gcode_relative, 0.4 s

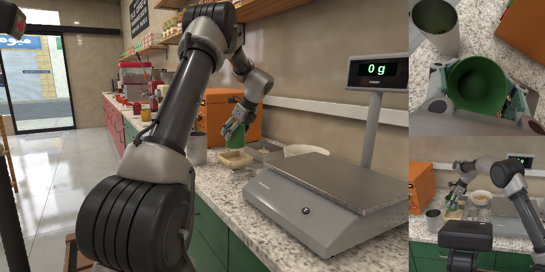R 748 451 1012, -12 51 -85, 96 26 2, 81. Camera 215 -398 1255, 41 88 -25, 90 -43 -1

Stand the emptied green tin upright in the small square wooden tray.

G91 G1 X2.6 Y-1.8 Z-28.8 A1.6 B1.1 C-0.9 S71.7
